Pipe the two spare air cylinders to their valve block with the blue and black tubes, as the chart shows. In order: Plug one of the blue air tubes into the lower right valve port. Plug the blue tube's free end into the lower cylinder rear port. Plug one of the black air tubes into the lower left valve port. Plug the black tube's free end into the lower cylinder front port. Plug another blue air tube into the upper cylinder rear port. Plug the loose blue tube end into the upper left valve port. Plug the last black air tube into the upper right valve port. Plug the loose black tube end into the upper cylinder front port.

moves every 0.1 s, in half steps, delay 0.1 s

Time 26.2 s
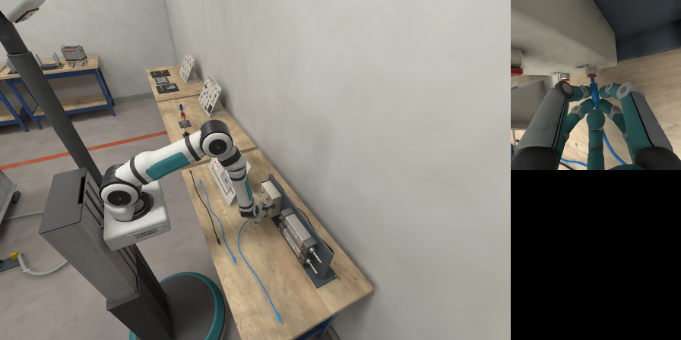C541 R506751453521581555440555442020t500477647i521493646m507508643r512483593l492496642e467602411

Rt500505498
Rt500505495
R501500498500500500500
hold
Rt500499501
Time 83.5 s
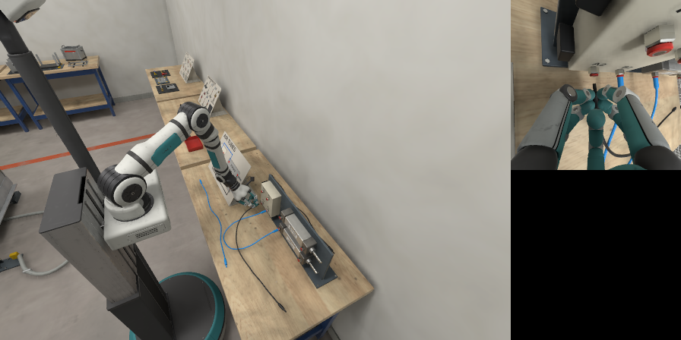C541 R499749467565574479461508408016t500484646i516495647m508506642r512483593l491496641e439606456

R512498503
R510498503
R506498500
Rt500500501
hold
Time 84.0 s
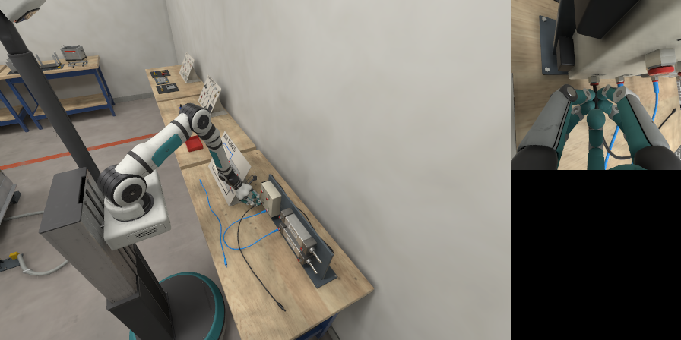C541 R502749469565573478460508409016t500484646i516495647m508507642r512483593l491497641e440607455

Rt500501501
hold
R502496501t500502499
R503496503
R505496506
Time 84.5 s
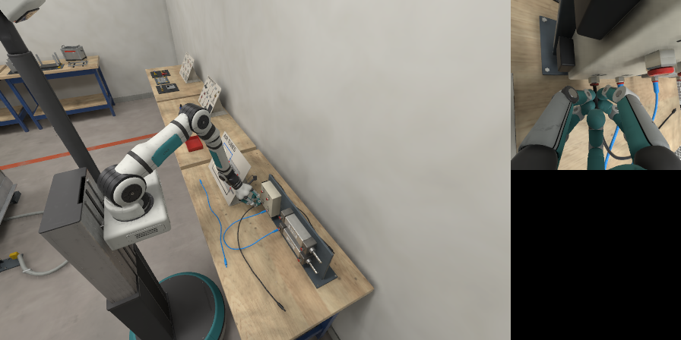C541 R502749469565573478460508409015t500485647i516495647m508507642r512483593l491497641e440607455

R507496504t500498500
Rt500496500
Rt500497500
hold
Rt500501500
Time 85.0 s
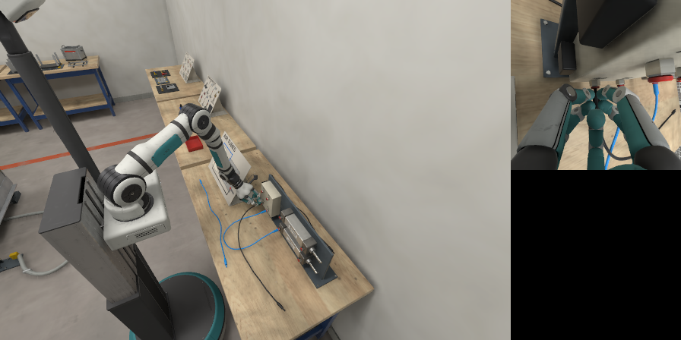C541 R503749470564573478460508409017t500483646i515495647m508508642r512483593l491498641e440607455

Rt500495500i506498499m502503498l495498499
Rt500495501m505507500l492497500
Rm505507500
Rm505508501l490497502
Rm502504503l495498504
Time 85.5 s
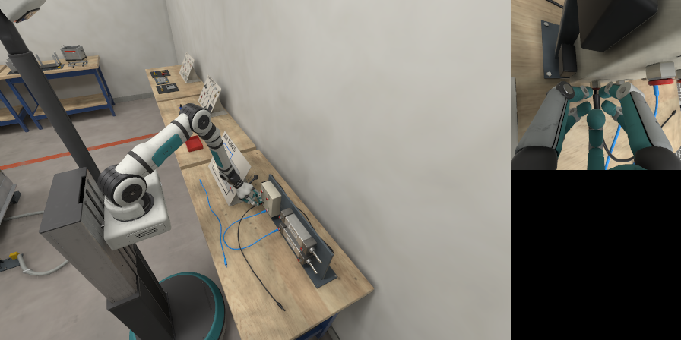C541 R503749470565573479460508409025t500478647i521493646m512515642r512483593l483496641e440607455

R499498498m499500503l500499503
Rm497497502l504500502
Rm498498502l502500502
Rl501500502
hold
hold
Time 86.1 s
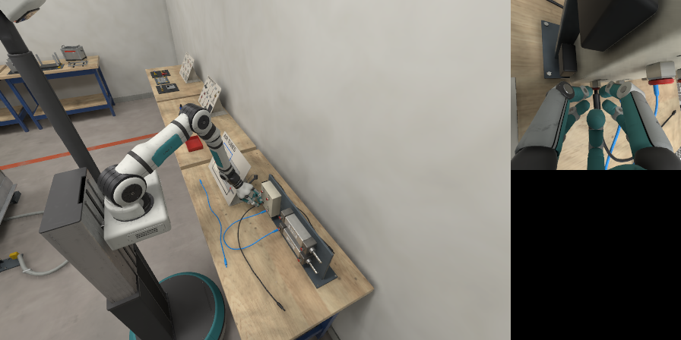C541 R503749470565573479460508409025t500478647i521493646m511515646r512483593l482494646e440607455

R492502491
R487506486
R484506483
R484506485500502500500
R489504488
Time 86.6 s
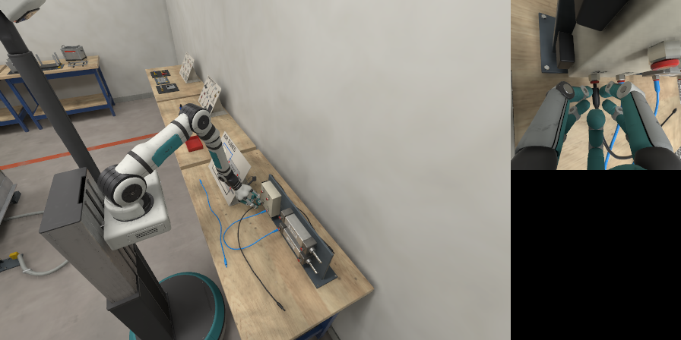C541 R501750468565573478460508409025t500478647i521493646m511515646r512483593l482494647e440608456

hold
hold
hold
Rm492490496l512504496
Rm490486490l516505490
Rm490487490l516505490
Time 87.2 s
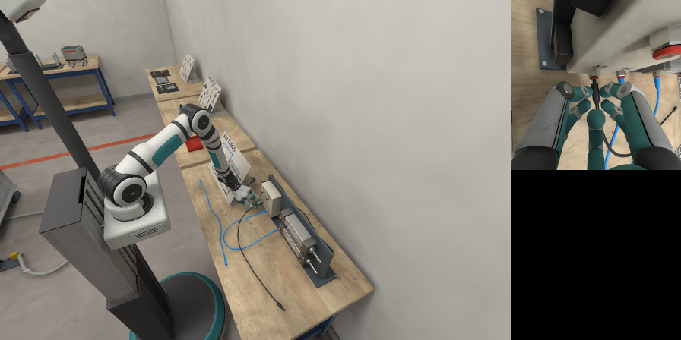C541 R500751467564573478459508409020t500478647i521493646m506509643r512483593l490497644e440608456

Rt500500499m491487489l515505489
Rt500501498m490488488l515506488
Rt500502498m489488489l514507489
Rt500504497
Rt500505497
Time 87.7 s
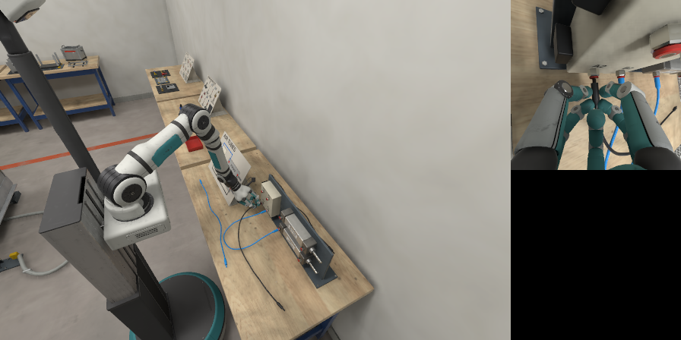C541 R500751467564573478459508409018t500479645i521493646m507507642r512483593l492496642e440608456

Rt500505498m489489489
Rt500504500
hold
hold
R501498498t500497501
R503498497t500495502
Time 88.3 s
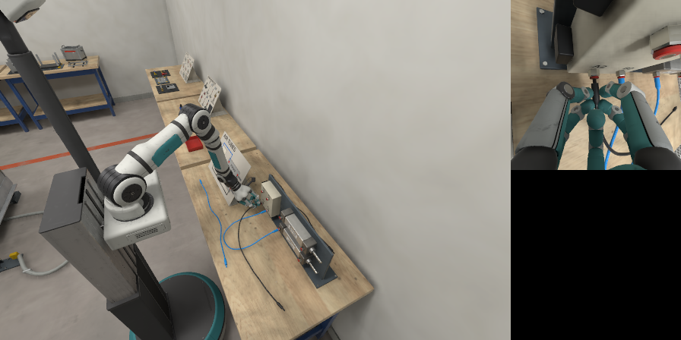C541 R500751467564573478459508409018t500480646i521493646m507507642r512483593l492496642e440608456

R508498500t500494502
R513496504
R517496507t500499499
R518494510t500502499m491487489l515505489
R518494510
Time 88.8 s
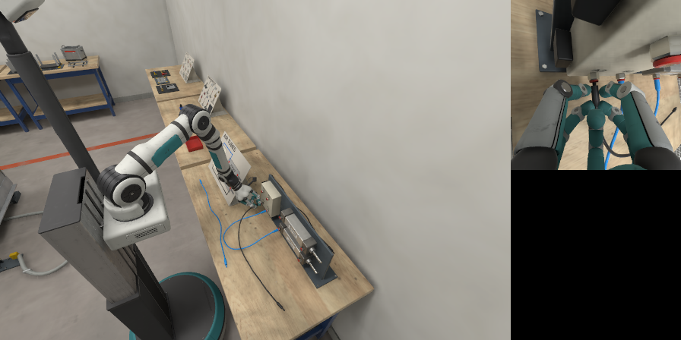C541 R501751468564573477459508409022t500475647i521493646m505511642r512483593l490499642e440609455

R520494510
R520496510
R519496508
R517494507
hold
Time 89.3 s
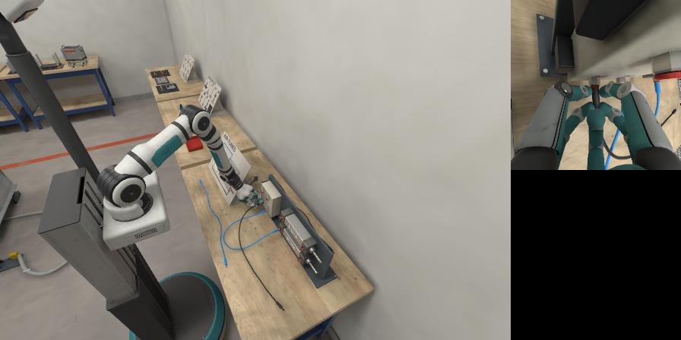C541 R503750469564574477459508409022t500476647i521493646m504512642r512483593l489501642e441609455

hold
R510496503
R506498502
R502498499
R499498498
R495500494
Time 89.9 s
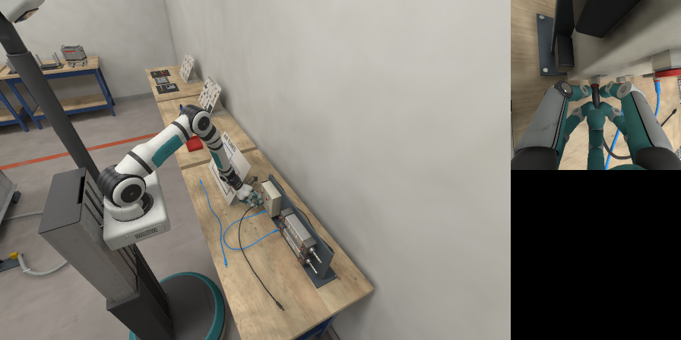C541 R502751469564573478459508409022t500476647i521493646m505510641r512483593l490499642e441609456

R493500494
hold
R499496498
Rt500501500
hold
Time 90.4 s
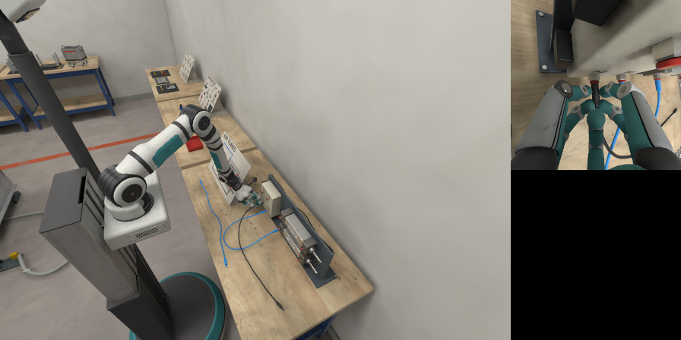C541 R501751468564573478459508409021t500476647i521493646m507507641r512483593l492496641e440609456

Rm501502498l497500499
Rt500503499m505507500l492498500
Rt500505498
Rt500506497m505507499l492497499
Rt500506497m505508501l491497501
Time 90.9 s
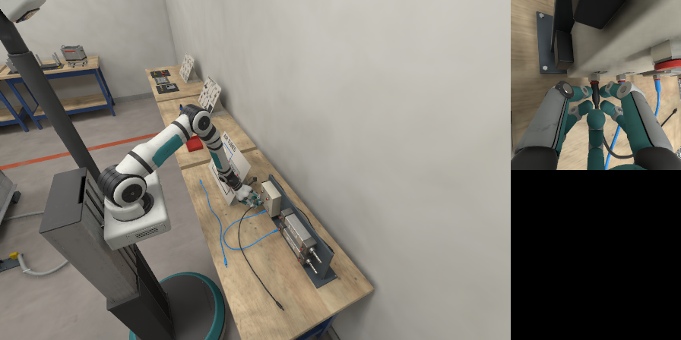C541 R502751468564573478459508409023t500478646i521493646m510512640r512483593l487495641e440608456

Rm504505501l494497501
Rt500502499l496498502
Rt500499500m501500501
Rt500497501
Rt500496501
Rt500495502
Rt500496502
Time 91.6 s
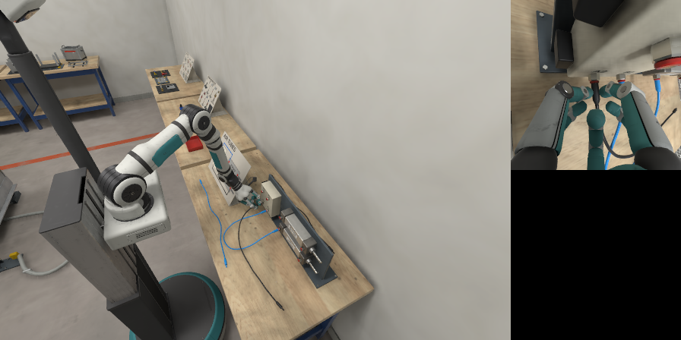C541 R501751468564573478459508409028t500478646i521493646m515518642r512483593l479492642e440608456

Rt500499501
R497494497t500501500m498499502l501501502
R484472497t500502499m497498502l502502502
R474446495502502501500m496497502l503502502
R479438465505512504500m498499502l501501502
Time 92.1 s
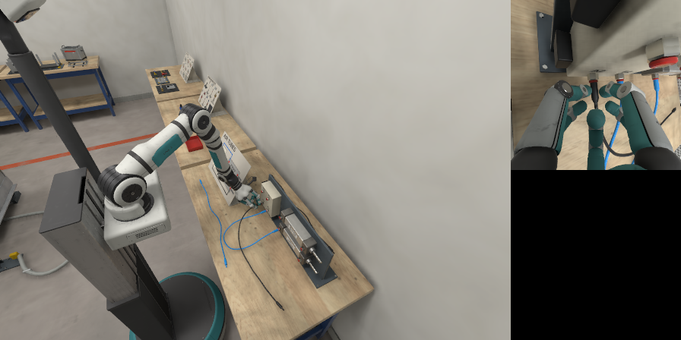C541 R499747468564573478459508409028t500476647i521493646m514517644r512483593l480493644e438603455

R494446429507522506500t500501500m499500502
R510462403508530507500m500500502
R517476392508532507500l500501501
R514486389508532507500
R509490390510534507500
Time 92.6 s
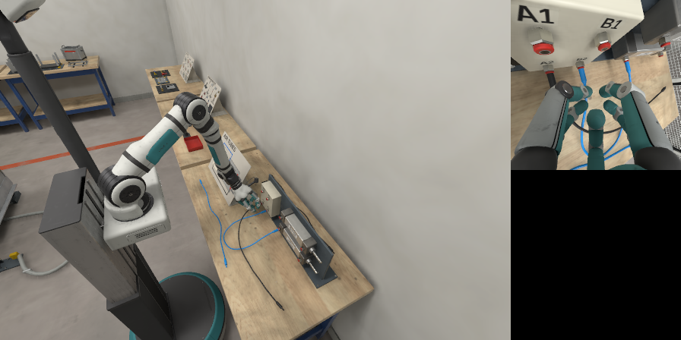C541 R499737450556578471442512419027t500477647i521493646m512517646r512483593l480493646e442592444

R506492389511534505500
R502494388511534505500
R497496389511534505500
R495496390512536503500
R489498390512536503500
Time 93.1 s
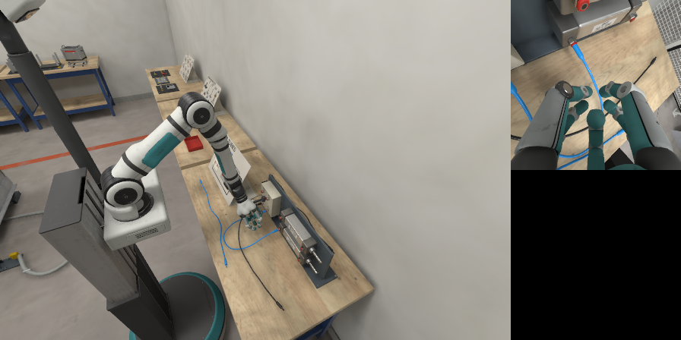C541 R500736417539584464418515445027t500478647i521493646m512516646r512483593l480494647e452584424

R486498392512536503500
R485498395512536501500
R483500397510536501500
R486502398511536499500
R492506400511536497500
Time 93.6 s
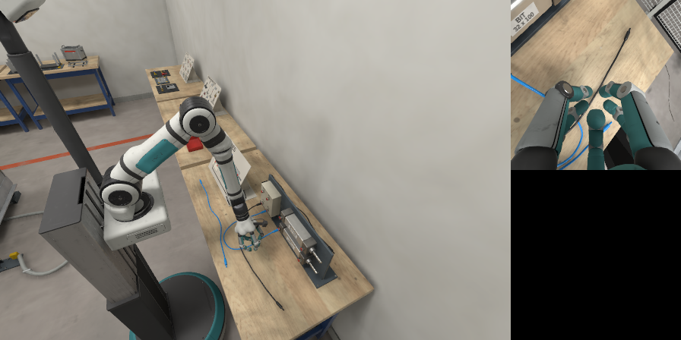C541 R497736389525589463404518477027t500478647i521493646m512516646r512483593l480494647e456581404

R513512400510532495500
R535518404507526492500
R558524417501518488500
R570528431500510485500
R570532431501510482500
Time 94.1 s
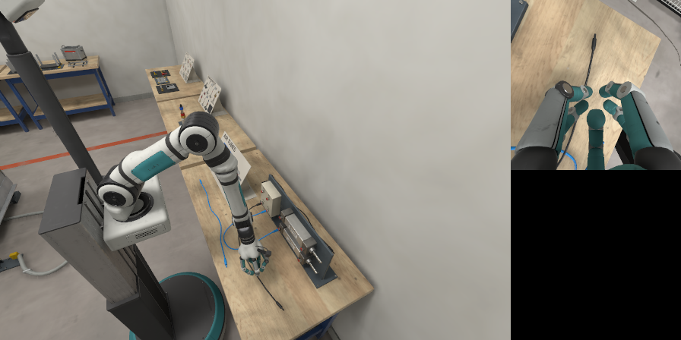C541 R503740367522590463403524501027t500478647i521493646m512516646r512483593l480494647e461586390

R559534428506514481500
R548540437505514483500
R541546454505510485500
R526548474
R512542489
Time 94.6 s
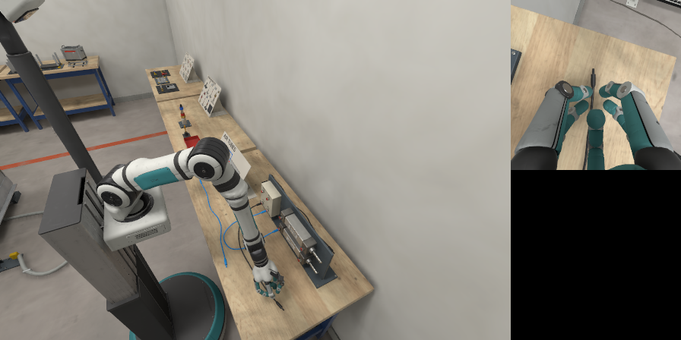C541 R519751350531588464408538513027t500478647i521493646m512516646r512483593l480494647e468599378

R504526499499500498500
hold
R498498501
hold
R501500498
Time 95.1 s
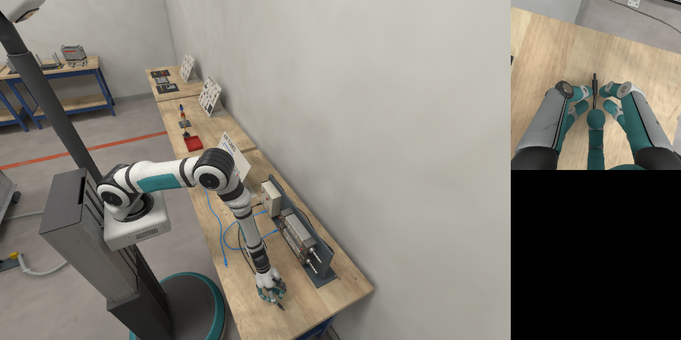C541 R521757349532587464409539513027t500478647i521493646m512516646r512483593l480494647e470605376

R515516486
R526530474502498501500
R521528479
R507518490
R501512498
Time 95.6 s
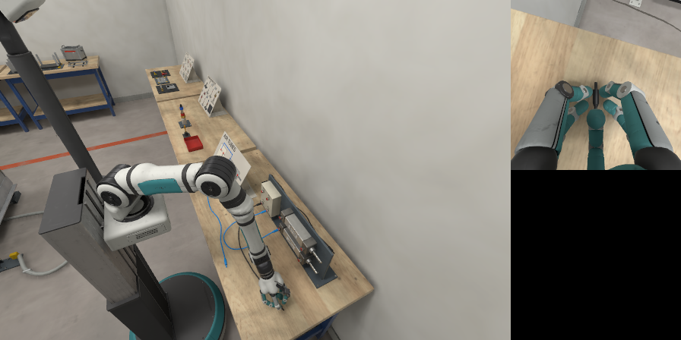C541 R525763345532588465409539513027t500478647i521493646m512516646r512483593l480494647e472612373

R501510498
R498512499
R498512499
R498508499
Rm499502501
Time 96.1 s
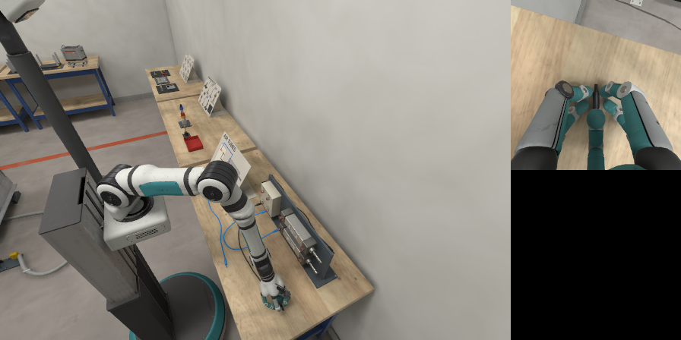C541 R526765344533588465409539513026t500478647i521493646m513515646r512483593l482493646e472614373

R498504499m498504502l497501502
Rm497506502l495502503
Rt500506500i494502501m491496500l507506500
Rm488488490l516507490
Ri495502500m490488490l514506490
Rm495495495l507504494
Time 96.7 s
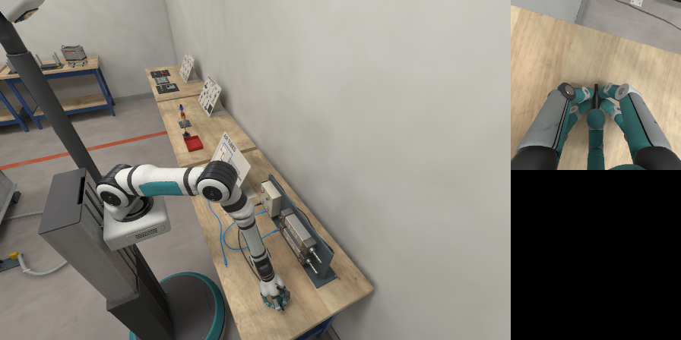C541 R525766345533588465409539513019t500482647i518494647m507510645r512483593l488496645e472615373

Ri498501499m495498497
Rt500502500i497501499
Rt500503499i496502498l507505495
Rt500504499i496502498m494495496l508505495
hold
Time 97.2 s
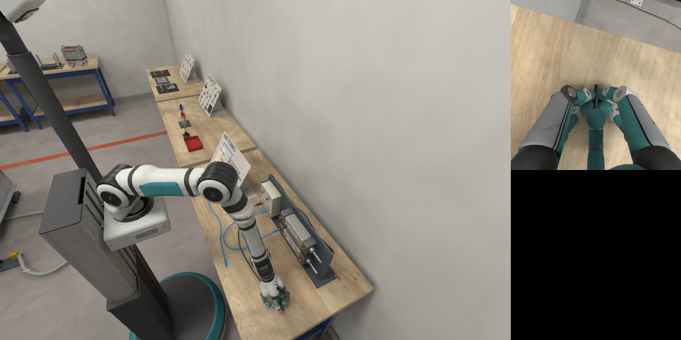C541 R526766344533588465409539513016t500485647i516496647m507510643r512483593l489497643e472615373

hold
hold
Rt500497500i500498500m495493499l509502497
Rt500495500i501497501m491487489l515504489
Rt500494499i501496501l515505488
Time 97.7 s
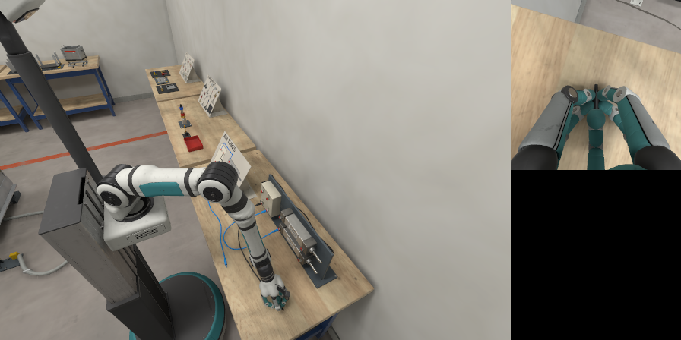C541 R525766345533588465409539513017t500484647i515495647m507509644r512483593l489496644e472615373

Rt500498500l514507488
Rt500501500i499499500m490492491l512508490
Rt500503500i499501500m489493492l511508491
Ri498503499
hold
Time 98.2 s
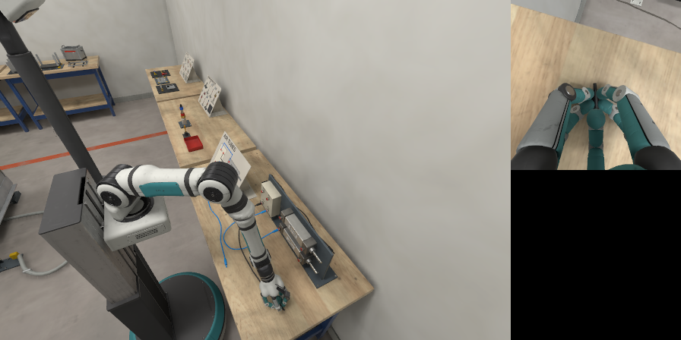C541 R526766344533588465409539513017t500482646i516494647m508507642r512483593l491495642e472615373

hold
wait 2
R498498501
R497498503
hold
hold
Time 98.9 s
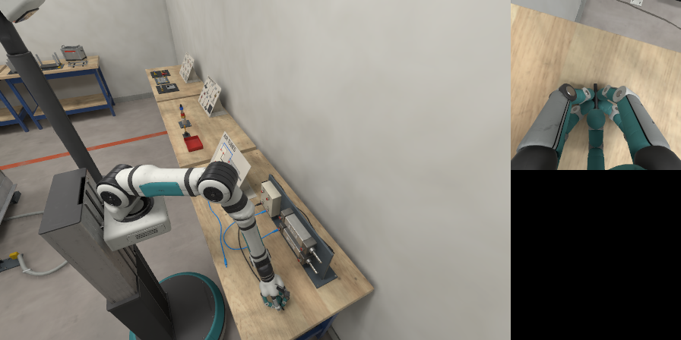C541 R525766345533588465409539513017t500483646i516495647m508507642r512483593l491496642e472615373

hold
R498468501500498500500
R499440504501494502500
R505438512505482506500
R506456521505472510500
R510472524507466511500
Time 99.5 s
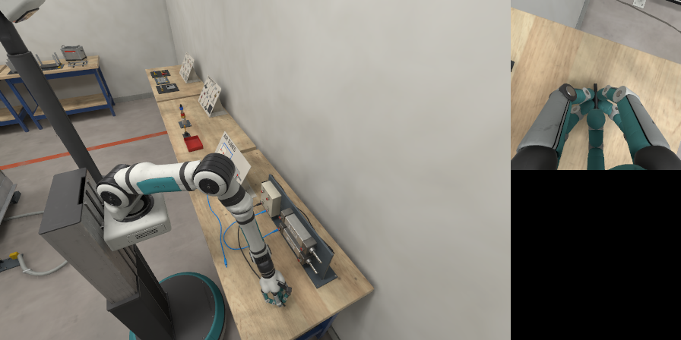C541 R526757346533589468407537508017t500483646i515495647m508508642r512483593l491496642e470606373

R509480526509466511500
R507484525510464509500
R507482525509464505500
R506480523509464505500
R503478524512464503500
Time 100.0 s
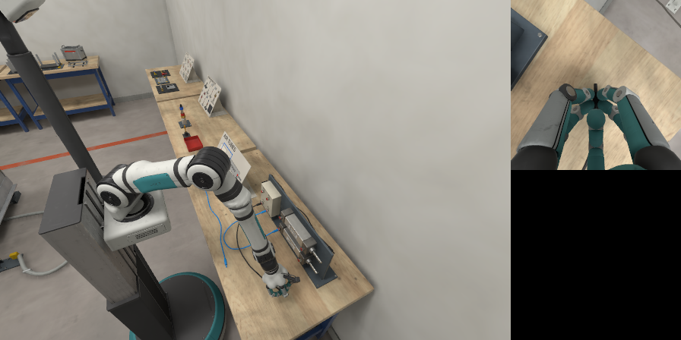C541 R529752353533593485407530480017t500483646i516495647m507508642r512483593l491496642e467601372

R501478523512462501500
R501478523511462499500
R501478523511464497500
R500480527510464495500
R498478527510464495500
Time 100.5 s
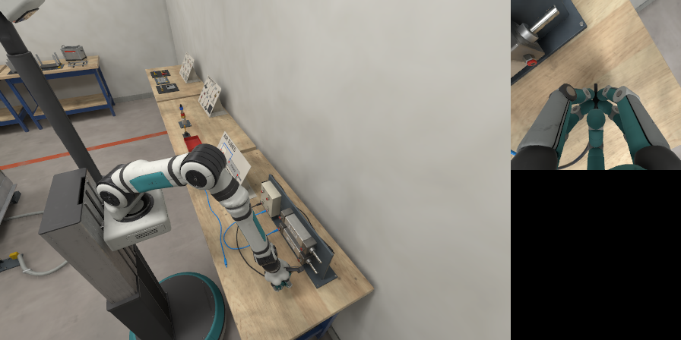C541 R530747360533594505418532452017t500483646i516496647m507508642r512483593l491496642e465597369

R494476527511464493500
R490472528509462490500
R488472532508464488500
R494476534508466486500
R500490535508468486500
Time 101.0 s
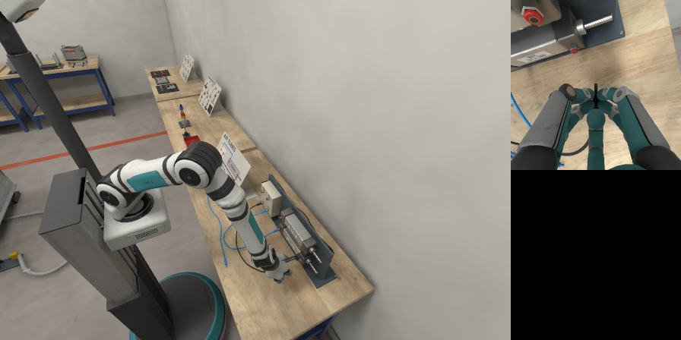C541 R529739370536590526443543430017t500483646i516496647m507508642r512483593l491496642e462593367

R516520532505476489500
R529546527504486495500
R529554523502494499500
R521544514501498498500
R508522507
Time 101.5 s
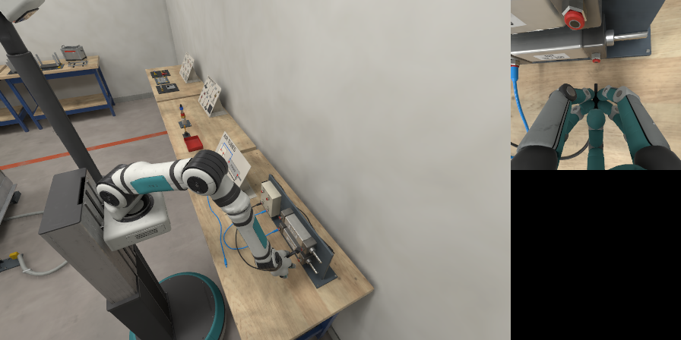C541 R535748377537586535458549424017t500483646i516496647m507508642r512483593l491496642e468604368

hold
hold
R498498499
R500498500
R509498505501500498500
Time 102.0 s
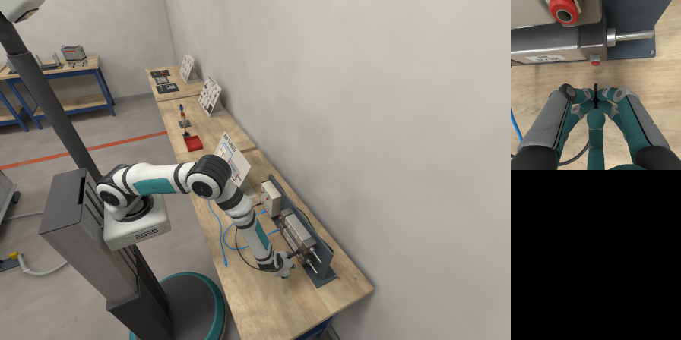C541 R536750378537586535458549424017t500483646i516496647m507508642r512483593l491496642e468605368

R518496510501500496500
R521494513504500495500
R519494512504500495500
R516496509
R513496506
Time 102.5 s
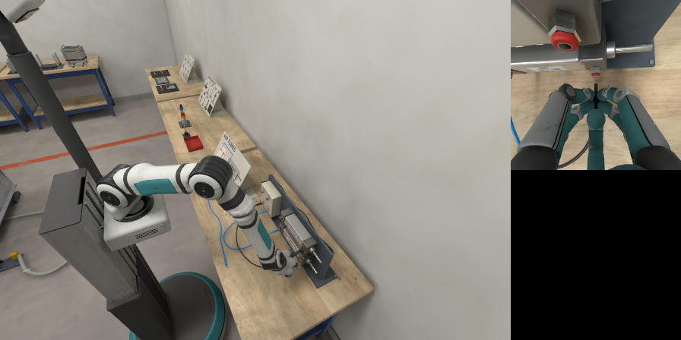C541 R541749380540584536460552425017t500483646i516496647m507508642r512483593l491496642e469607369

R511496505
R508498507
R505498504
Ri500499500
R500498500501502498500i500498500
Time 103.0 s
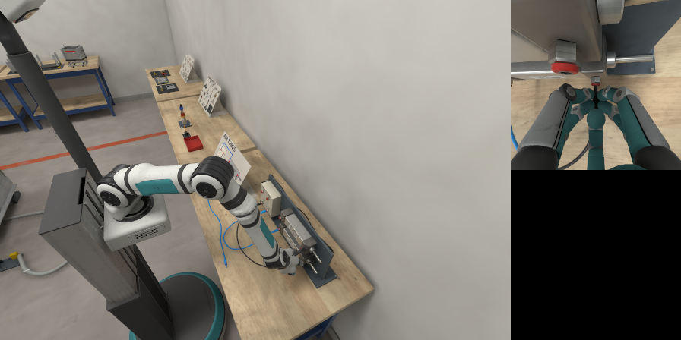C541 R544749381540584536460552425017t500483646i515496647m507508642r512483593l491496642e470608370

Ri501497500
R498498501
hold
Ri500501500
R499496502
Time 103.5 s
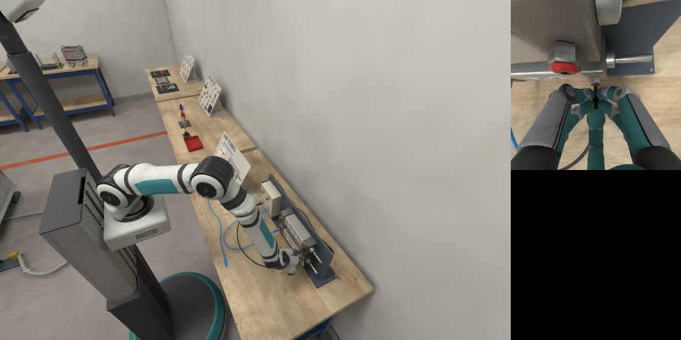C541 R544749381541584536459552425017t500483646i516493647m507508642r512483593l491496642e470608370

R501494502
R505494504
R507496504
R505498504
R503498503
